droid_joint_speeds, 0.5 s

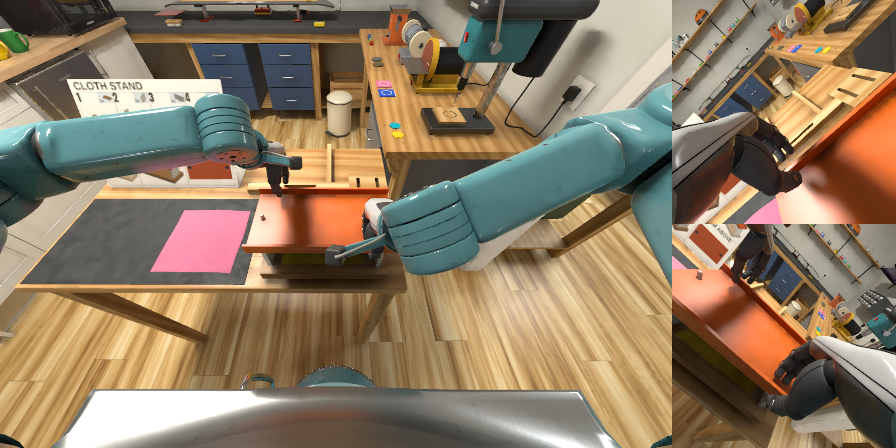R joints 101 26 -98 140 54 -99 113, 366 -68 156, 0 0 -100, 100 -1 0, 26, tips 15 26 124, 24 67 125, 6 67 125. L joints 93 39 -88 113 51 -81 77, 523 129 158, 0 0 -100, -100 1 0, 26, tips 15 -26 124, 24 -67 126, 6 -67 125. Torso joints 310. Base. Head 0 53. Camera 142 0 517, 60 0 -80, 0 -100 0

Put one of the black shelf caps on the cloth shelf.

[0.10, 0.30, 0.19, 0.01, 0.15, 0.37, -0.65, 0.72, 0.000, 0.000, 0.000, 0.000, 0.002, 0.000, 0.000, 0.002, 0.000, 0.08, 0.09, 0.12, 0.05, 0.25, 0.18, -0.50, 0.72, 0.000, 0.000, 0.000, 0.000, 0.000, 0.000, 0.000, -0.002, 0.002, 0.000, 0.000, 0.000, 0.000, 0.00, 0.00]
